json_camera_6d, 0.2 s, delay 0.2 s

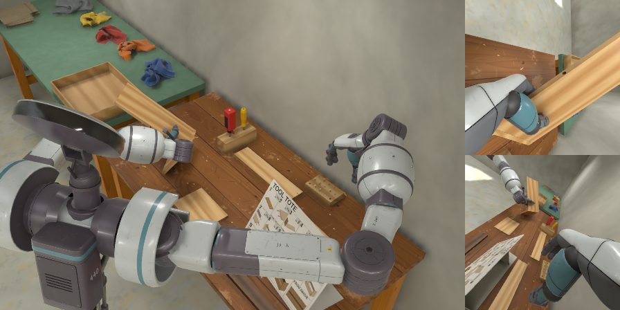R 369 46 1557, 2 76 65, -55 -53 64, 88, tips 21 4 153, 30 112 155, 6 112 154. L -264 -110 2081, 12 -64 76, 67 -51 -54, 8, tips 22 -44 153, 30 -73 155, 6 -72 153. Base. Camera 1500, -1 -75 -66
{"right": {"position": [0.369, 0.046, 1.557], "rotation": [-0.837, 0.368, -0.405, -0.547, -0.534, 0.645], "gripper": 0.088, "thumb": [0.021, 0.004, 0.153], "index": [0.030, 0.112, 0.155], "middle": [0.006, 0.112, 0.154]}, "left": {"position": [-0.264, -0.110, 2.081], "rotation": [-0.733, -0.576, -0.361, 0.669, -0.514, -0.537], "gripper": 0.008, "thumb": [0.022, -0.044, 0.153], "index": [0.030, -0.073, 0.155], "middle": [0.006, -0.072, 0.153]}, "base": [0.000, 0.000, 0.000]}

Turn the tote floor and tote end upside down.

{"right": {"position": [0.368, 0.046, 1.556], "rotation": [-0.837, 0.368, -0.405, -0.547, -0.535, 0.644], "gripper": 0.089, "thumb": [0.021, 0.004, 0.153], "index": [0.030, 0.112, 0.155], "middle": [0.006, 0.112, 0.154]}, "left": {"position": [-0.231, -0.099, 2.082], "rotation": [-0.632, -0.636, -0.443, 0.767, -0.429, -0.478], "gripper": 0.000, "thumb": [0.023, -0.087, 0.131], "index": [0.029, -0.036, 0.136], "middle": [0.007, -0.059, 0.147]}, "base": [0.000, 0.000, 0.000]}
